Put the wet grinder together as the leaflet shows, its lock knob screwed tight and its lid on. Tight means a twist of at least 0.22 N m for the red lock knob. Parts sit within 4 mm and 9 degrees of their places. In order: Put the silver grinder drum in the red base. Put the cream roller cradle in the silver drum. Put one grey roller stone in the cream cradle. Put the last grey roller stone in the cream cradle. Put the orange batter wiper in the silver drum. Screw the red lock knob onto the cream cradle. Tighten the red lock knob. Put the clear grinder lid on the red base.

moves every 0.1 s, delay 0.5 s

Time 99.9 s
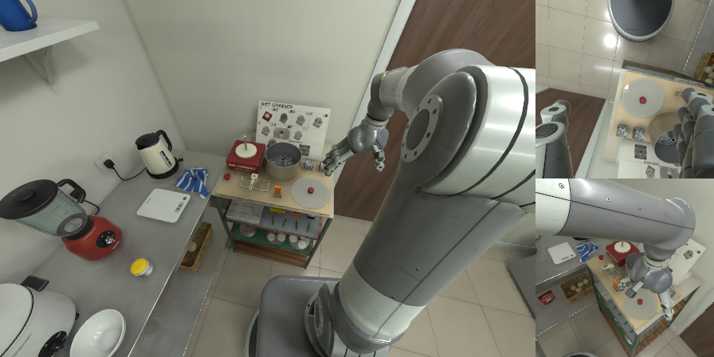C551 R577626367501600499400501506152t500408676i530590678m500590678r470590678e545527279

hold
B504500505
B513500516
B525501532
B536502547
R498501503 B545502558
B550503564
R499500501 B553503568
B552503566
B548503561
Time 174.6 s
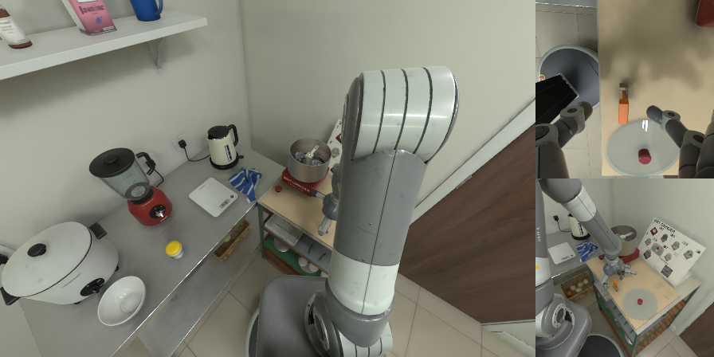C551 R564687345502600503560497580073t500443676i530625657m500539678r470624657e536534298

Rt500512500
Rt500512500
Rt500502499m500494499
Rt500510497i500497503m500482494r500495504
Rt500501500i500500499m500499500r500500499
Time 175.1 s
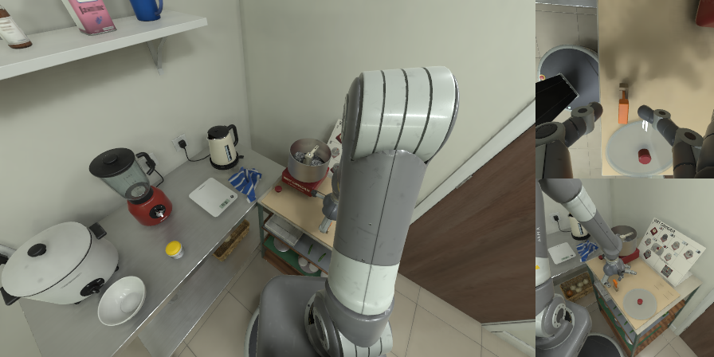C551 R564687345502600503560497580046t500459676i530625657m500528678r470624657e536534298

R500499500t500510498i500498501m500492497r500497502
R499498500t500499501i500502498m500504503r500503497
Rt500507501m500500502
Rt500509502m500501503
Rt500504500m500500501
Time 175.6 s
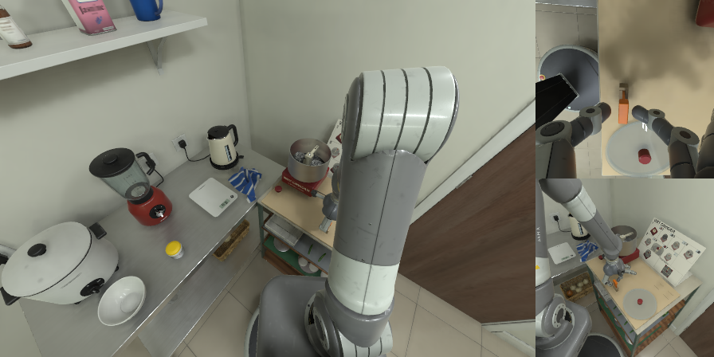C551 R564687345502600503560497580023t500470674i530623659m500516675r470621659e536534298

Rt500508497i500496503m500484494r500499502
Rt500501499i500500501m500498499r500501500
Rt500510497i500497503m500486495r500496504
Rt500517494i500494505m500478490r500493506
Rt500519493i500492506m500474487r500491507
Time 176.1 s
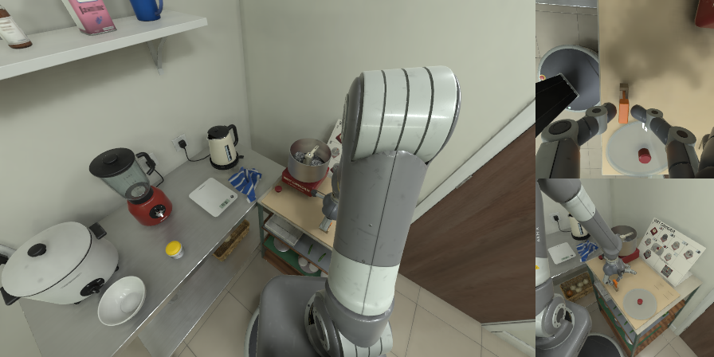C551 R564686345502600503560497580017t500478676i530625657m500519678r470624657e536533298

Rt500517493i500492506m500476488r500492506
R500499500t500514494i500492506m500479490r500492506
R500491500t500512495i500492505m500481491r500492505
R500481500t500511496i500492505m500483493r500492505
R500474500i500492505r500492505
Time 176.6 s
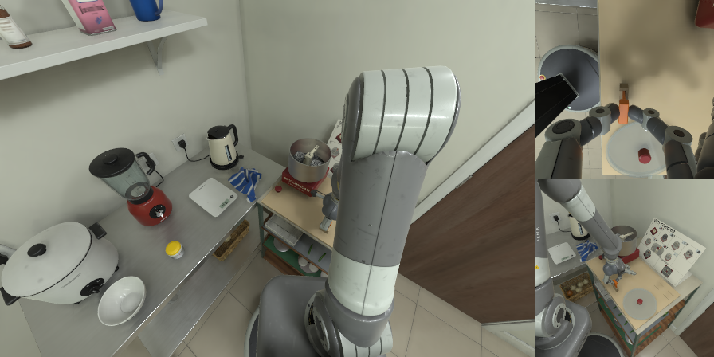C551 R564686345502600503560497580008t500482674i530618663m500513676r470618662e536533298

R500471501t500510496i500492505m500484493r500492505
R499464506500496500500t500509497i500492505m500485494r500492505
R499456512500490500500i500493504m500486494
R499453519499484500500t500508497m500487495
R500454527499479500500i500498501r500499500
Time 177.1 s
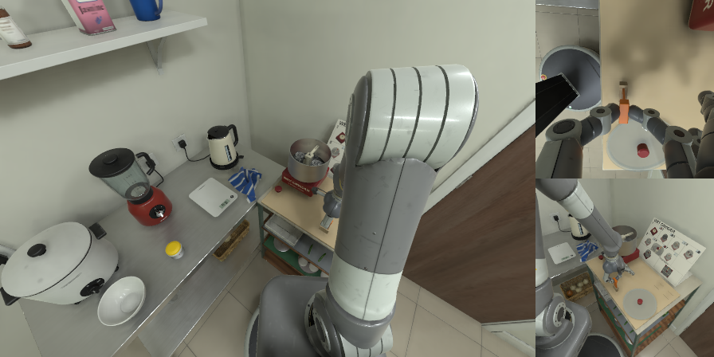C551 R564679345502600504560496580008t500482675i530606670m500514677r470606670e536530291

R500458535499477499500m500488495
R500461539499476499500t500507497
R499465541499475500500t500507498i500499500m500489496r500498501
R500469543500475500500r500497501
R499473546500476500500
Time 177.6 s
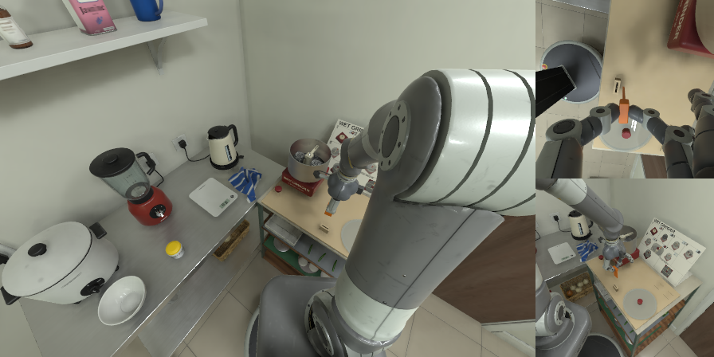C551 R563656353501600504541496591009t500482675i530597676m500514677r470598675e539526277

R499475549500476499500t500506498i500499500m500490496r500498501
R498477551500476499500m500491496
R499478551500476500500t500505498m500492497
R500481551501476500500m500493497
R500485551501476500500t500504498e501523540
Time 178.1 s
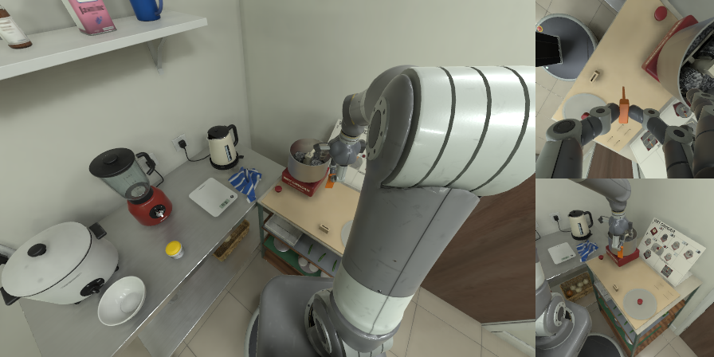C551 R563637376500600503495497600009t500481675i530596676m500514677r470595676e537529286

R499489552501476500500
R499492553501476499500m500492497
R500498550501479499500t500506498m500490496
R499504548501482500500t500508497m500488495
R498511541501487500500
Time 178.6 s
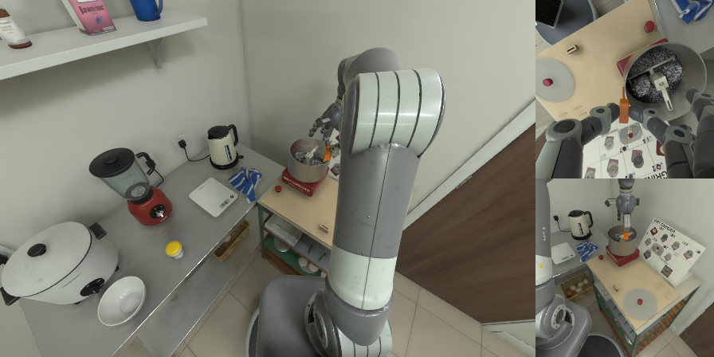C551 R563626404499600503451497587010t500481675i530595676m500514677r470595677e537539308

R499521530501492500500m500488495
R499525518502496500500
R500523508
R500517502
hold
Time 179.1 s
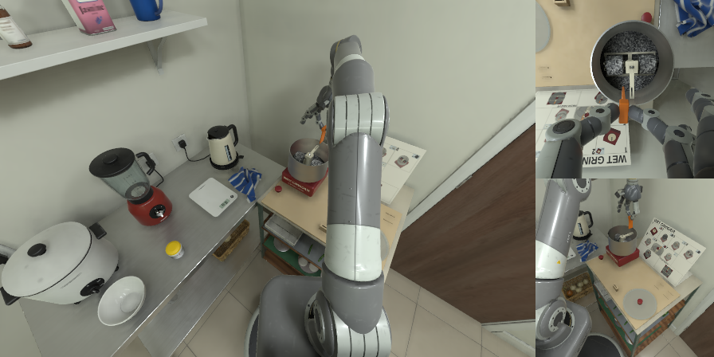C551 R562625430499600502423498563009t500481675i530595676m500514677r470595677e542559330

hold
hold
R500500500
R500502500499500501500
R500505500498500502500
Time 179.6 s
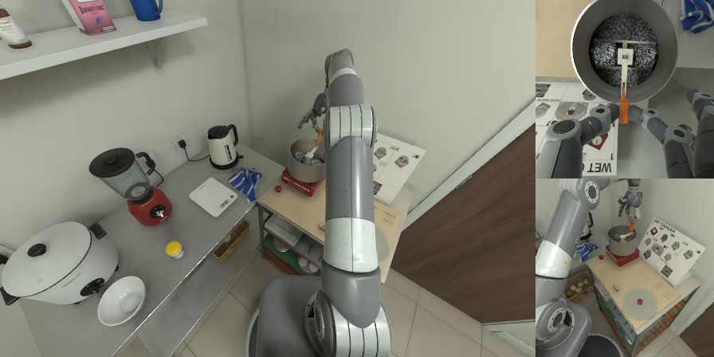C551 R561636435499600503420497561009t500481675i530595676m500514677r470595677e543564335

R500507500498501502500
R500508500
R500506500
R500506499
R500505500
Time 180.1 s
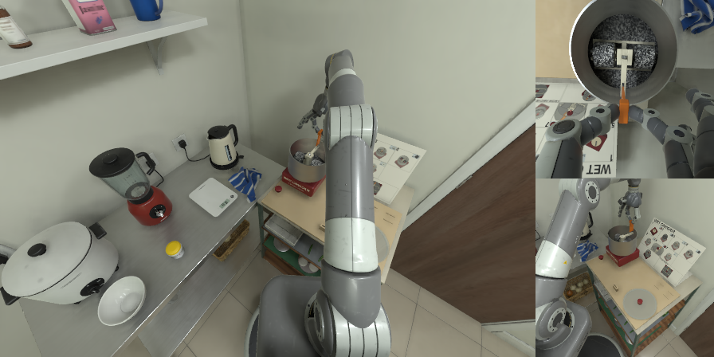C551 R561636435497600502421497561009t500481675i530595676m500514677r470595677e544566335

hold
hold
R500500499
hold
hold
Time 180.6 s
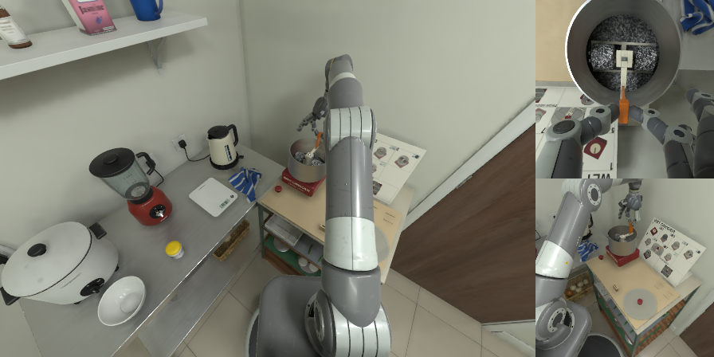C551 R561640435497600501421496561009t500481675i530595676m500514677r470595677e544567336

hold
R500509500
R500518500499500500500
R499523500
R499524500500499501500
R500522499500499501500
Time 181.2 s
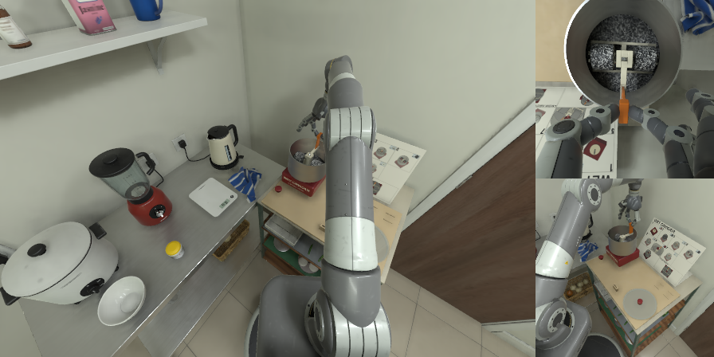C551 R561640435497600501421496561009t500481675i530595676m500514677r470595677e544567336

R501517499
R500514500
R500511499
R501506499
hold
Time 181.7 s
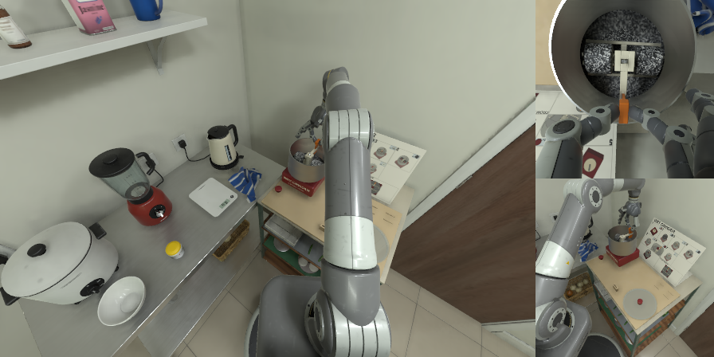C551 R561652435496600500421496561009t500481675i530595676m500514677r470595677e544569338

hold
Rt500504499i500497501m500494498
R501501499t500499500i500499500m500499500
Rt500498500i500499500m500501500
Rt500497500i500499501m500503500
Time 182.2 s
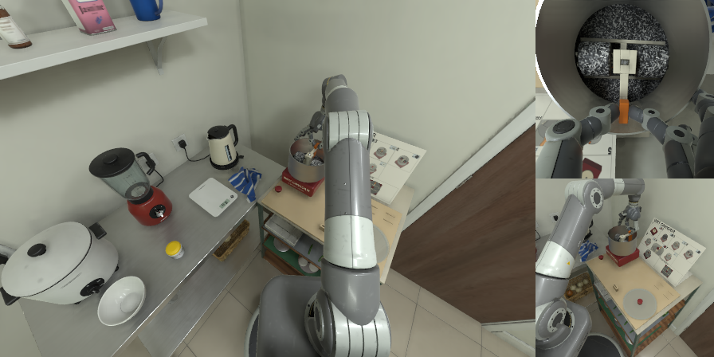C551 R561656435495600501421496561009t500481675i530600674m500514677r470595677e544570338

Rt500497500m500504500
Rt500494500i500503499m500508500r500509496
Ri500507496m500508500r500517491
Ri500515491m500506501r500521487
Rt500498501i500517488r500517488
Rt500498501i500514489r500513490
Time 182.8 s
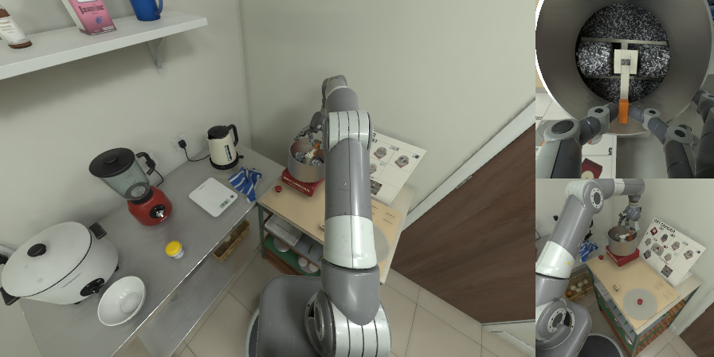C551 R561656434495600501421496561014t500479675i530602672m500516677r470595677e544570338

R500500500i500506495m500501500r500508493
Ri500503497r500505496
R500494500i500505496
R500483500i500504496r500502498
R499471498
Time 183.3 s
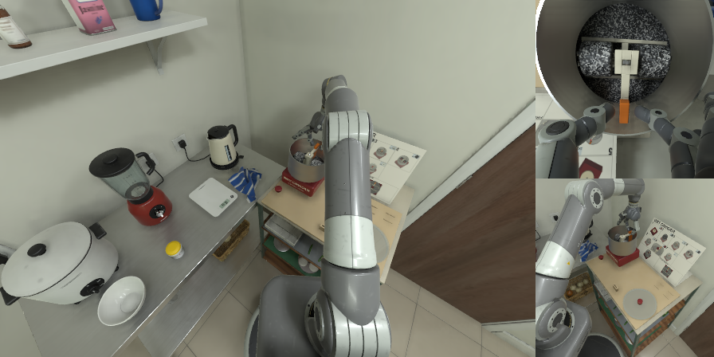C551 R561656434496600500421496561028t500473676i530618662m500525678r470618663e544570338

R496462496
R487460492t500492500m500508500
R475463485499501499500t500483500m500517500e482477484
R465471477499503499500t500476500m500524500e476471477
R460480473500503500500t500473500m500526500e477469472
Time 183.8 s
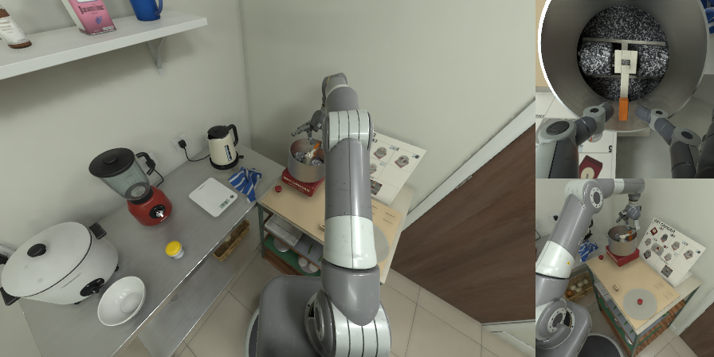C551 R561652434496600500421496561030t500472676i530624658m500525678r470624657e544568337

R460491470500502500500t500473500m500525500
R460500470499502500500t500481499
R459510471499503500500
R460520473
R465529476500502500500
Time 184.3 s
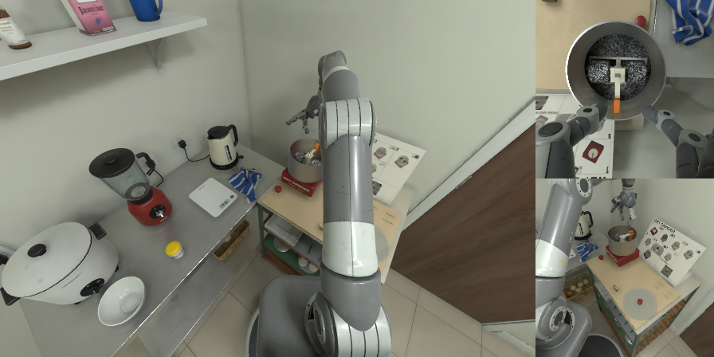C551 R549633426496600501422497563066t500455676i530625657m500544678r470625657e536554326

R472537479500503500500t500499500
R477543483
R481546487500502500500
R485548491500503500500
R487549493
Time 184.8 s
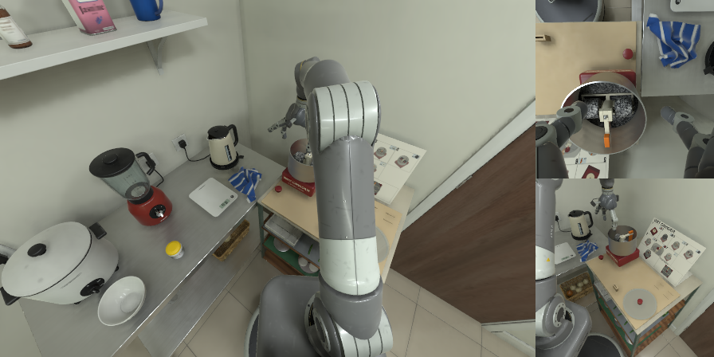C551 R527638411496600501425496566108t500433676i530625657m500565678r470625657e526544313

R491550494501502500500
R495549495501502500500e490515515
R498542497e492515514
R500532499
R500519500
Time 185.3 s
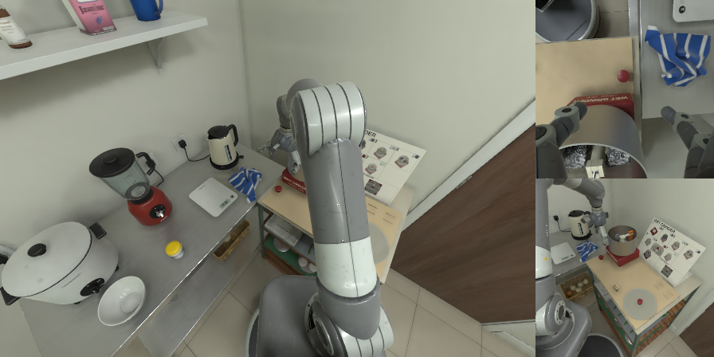C551 R516663403497600501429497570109t500432676i530625657m500565678r470625657e521547316

R501508499
R501501500501501500500
hold
hold
Rt500499501i500498502m500502500r500498502
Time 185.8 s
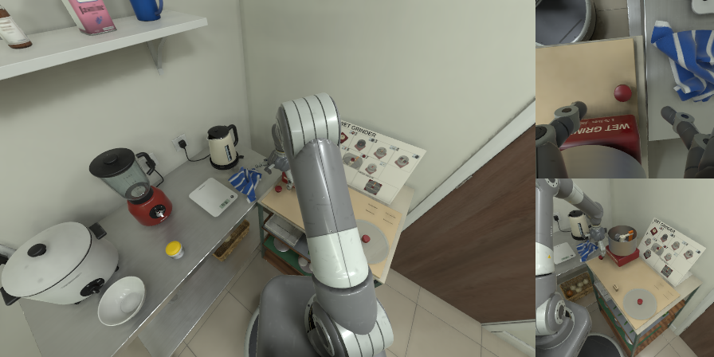C551 R514685401497600501430497571109t500432676i530625657m500565678r470625657e517555323

Rt500492502i500490508m500508501r500491508
Rt500484502i500479515m500511501r500479515
Rt500480500i500471518m500520500r500474517
Rt500483499i500475514m500513500r500477513
Rt500490498m500511499r500484507
Rt500495499m500506499
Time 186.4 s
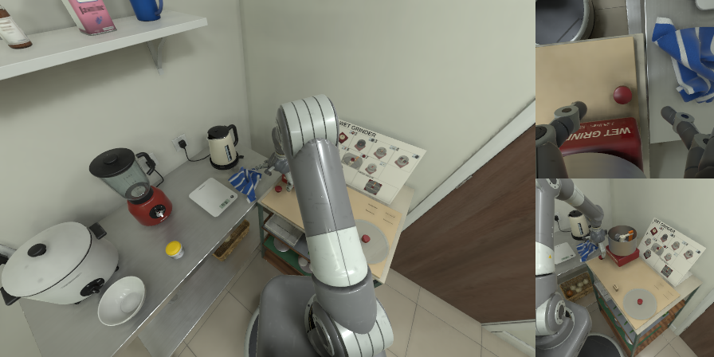C551 R514686401497600502431496572111t500431676i530624658m500566678r470624658e517555323

Rt500498499i500498501
hold
R500506500t500508500i500491500m500491500r500491500
R500517499t500512500i500488500m500488500r500487500
R500526499t500511500i500489500m500489500r500488500
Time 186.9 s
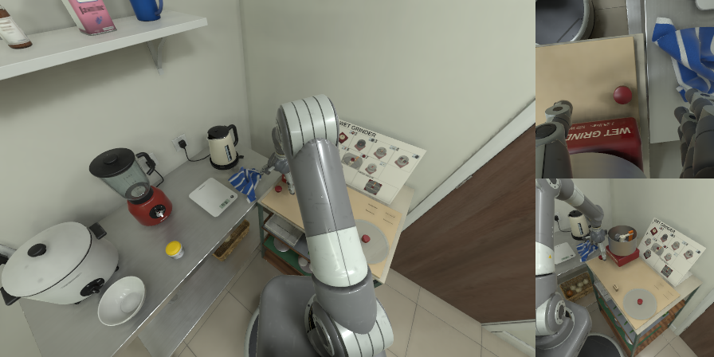C551 R514686401497600502431496572152t500409677i530592678m500588679r470592677e517555323

R500528500t500509499i500490499m500489499r500488500
R499524500t500507499i500489499m500489500r500488500
R499519500t500507500i500489500m500489500r500488500
R500512500t500506500i500488500m500488500r500488500
R500505500t500507500i500488500m500488500r500488500
